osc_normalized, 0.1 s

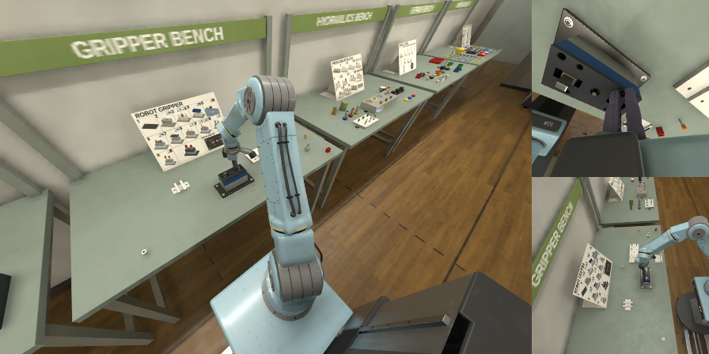R 567 -130 96, 0 0 -100, 76 -65 0, 7. Base. Camera 3 135 665, 54 -42 -73, -62 -78 0

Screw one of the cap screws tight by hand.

[0.000, 0.000, 0.000, 0.000, -0.001, -0.205, 1.00, 0.000, 0.000, 0.000]
